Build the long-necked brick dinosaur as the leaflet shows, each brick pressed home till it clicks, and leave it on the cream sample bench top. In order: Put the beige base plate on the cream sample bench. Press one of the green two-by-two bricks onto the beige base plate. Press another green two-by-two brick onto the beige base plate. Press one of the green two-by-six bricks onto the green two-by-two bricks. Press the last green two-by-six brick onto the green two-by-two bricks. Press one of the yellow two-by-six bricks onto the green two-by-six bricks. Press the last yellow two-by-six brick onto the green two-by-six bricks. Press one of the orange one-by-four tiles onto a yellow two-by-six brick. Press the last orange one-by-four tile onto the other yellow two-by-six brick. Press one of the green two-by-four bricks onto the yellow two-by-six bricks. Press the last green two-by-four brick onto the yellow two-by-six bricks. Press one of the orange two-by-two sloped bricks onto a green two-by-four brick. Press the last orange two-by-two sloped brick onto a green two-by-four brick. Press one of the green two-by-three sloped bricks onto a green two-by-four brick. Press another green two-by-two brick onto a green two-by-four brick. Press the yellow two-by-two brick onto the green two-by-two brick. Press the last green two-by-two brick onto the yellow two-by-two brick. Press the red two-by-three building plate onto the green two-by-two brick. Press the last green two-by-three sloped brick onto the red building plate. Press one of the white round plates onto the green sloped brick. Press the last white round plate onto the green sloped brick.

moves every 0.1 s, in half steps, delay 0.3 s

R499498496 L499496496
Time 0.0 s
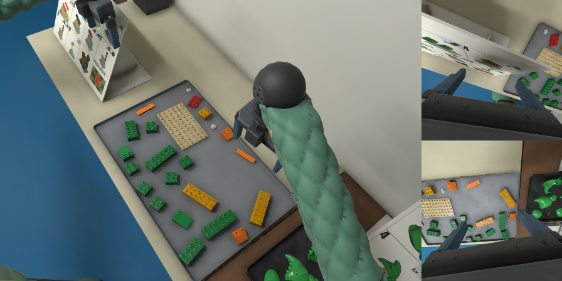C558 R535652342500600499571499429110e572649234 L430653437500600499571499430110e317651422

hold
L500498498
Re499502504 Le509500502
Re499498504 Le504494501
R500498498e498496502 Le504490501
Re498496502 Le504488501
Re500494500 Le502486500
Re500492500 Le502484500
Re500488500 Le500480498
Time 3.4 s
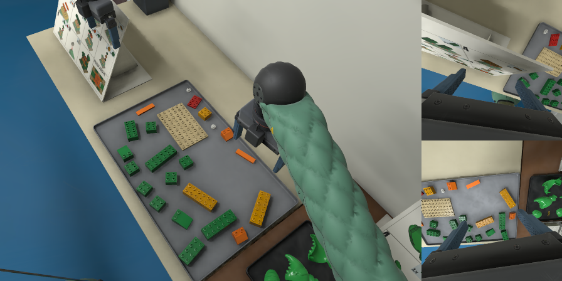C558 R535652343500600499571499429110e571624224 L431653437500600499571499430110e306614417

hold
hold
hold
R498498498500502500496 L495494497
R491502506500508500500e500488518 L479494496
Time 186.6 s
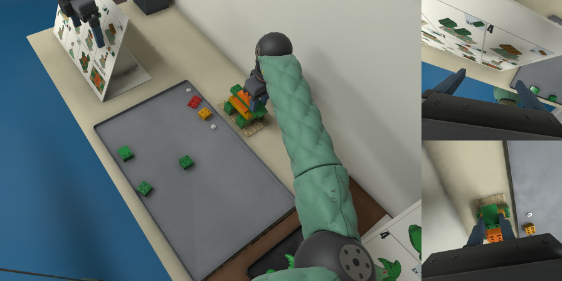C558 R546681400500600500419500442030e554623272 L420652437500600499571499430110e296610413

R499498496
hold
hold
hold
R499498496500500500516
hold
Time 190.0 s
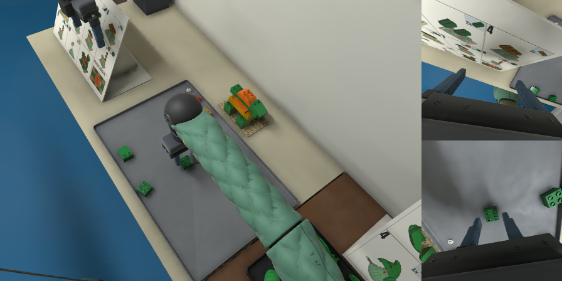C558 R493695361500600500418500443046e559637253 L420653437500600499571499430110e296610413

R501510496
R501522496
R501526496
R500520498
R500512498
R500506498
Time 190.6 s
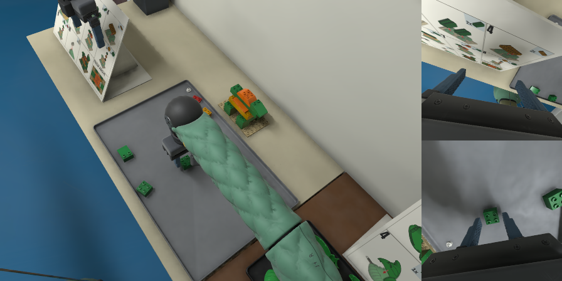C558 R493697360500600500418500443046e559638252 L420653437500600499571499430110e296610413

hold
hold
hold
R500498498500500500460
R500498498500500500460
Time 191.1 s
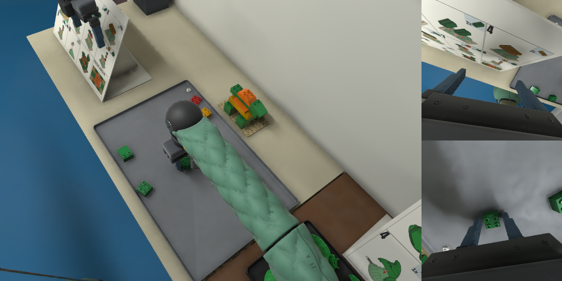C558 R493701361500600500418500443046e558640252 L420653437500600499571499430110e296610413

R499498496500500500460
hold
R500498498500500500490
R500498498500500500490
R500498498500500500490
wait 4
R502474500
R505450507
R520432529
R534432550
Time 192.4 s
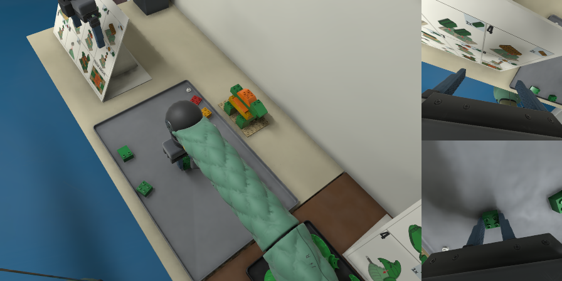C558 R493701361500600500418500443030e558640252 L420653437500600499571499430110e296610413

R549440572
R552454580
R555460583
R555460583502498500500
R555462583
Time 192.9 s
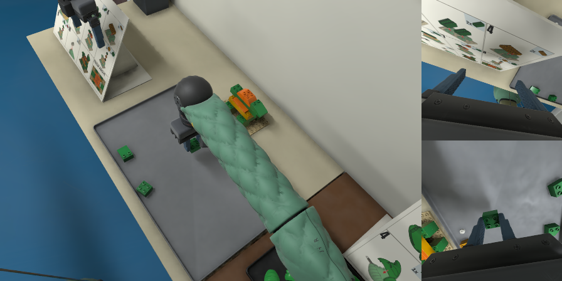C558 R500687370500600500418500443030e559632258 L420653437500600499571499430110e296610413

R553462583
R555460585
R553462585
R553462583
R554466581
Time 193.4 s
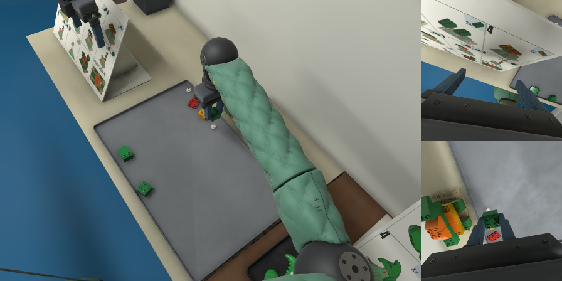C558 R515677394499600499418499442030e552623275 L420653437500600499571499430110e296610413

R554480579502498500500
R546502570
R529526545
R512540518
R502536500502500498500
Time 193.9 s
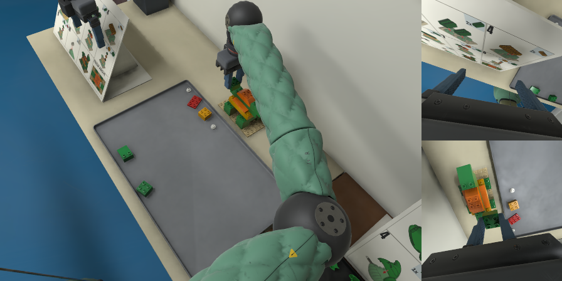C558 R527670414499600499418499442030e545617288 L420653437500600499571499430110e296610413

R499522496
hold
hold
hold
hold
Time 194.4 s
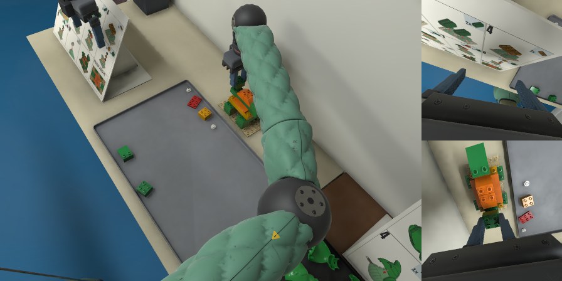C558 R531678421500600500419500442030e540619293 L420653437500600499571499430110e296610413

hold
hold
hold
hold
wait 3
R500498492
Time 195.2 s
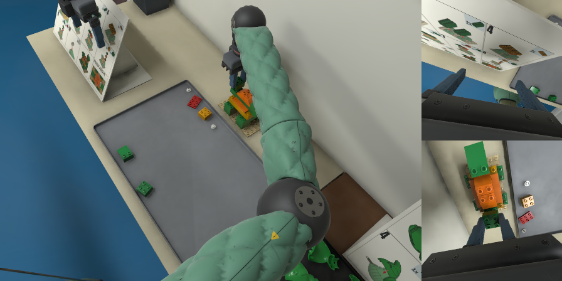C558 R531678421500600500419500442030e540620293 L420653437500600499571499430110e296610413

R504500487500498500500
R504502489
R501502494
R499502496
R499502496
R499504496
R499504496
